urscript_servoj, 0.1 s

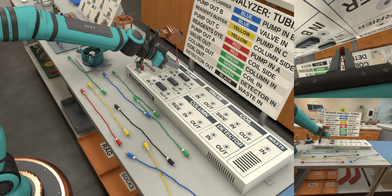R joints 6 5 112 -65 21 77, 829 -149 100, 74 -40 -55, 48 88 0, 12. Camera 105 -848 769, 48 59 -65, 78 -63 0
servoj([0.1011, 0.0799, 1.9513, -1.1417, 0.3582, 1.3453])
rq_move(227)

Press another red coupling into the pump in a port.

servoj([0.0805, 0.0962, 1.9154, -1.0513, 0.4727, 1.3193])
rq_move(255)
